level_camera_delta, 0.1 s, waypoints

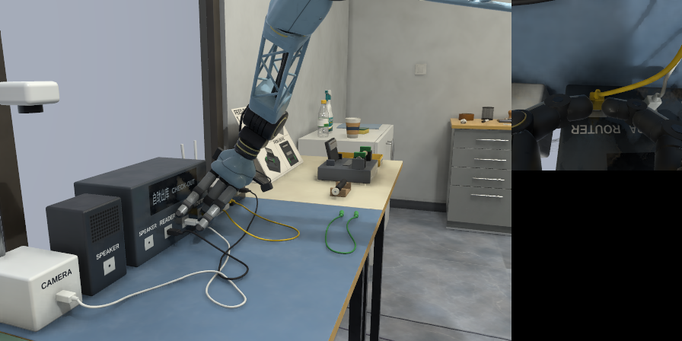R -120 334 1077, -51 85 12, -32 -6 -95, 9, tips 0 -17 159, 30 125 156, 0 16 161, -30 118 163. Camera 382, 0 21 98, 100 1 0

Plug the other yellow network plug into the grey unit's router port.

R496500501500500500491t500515489i500500500m500473482r500504496
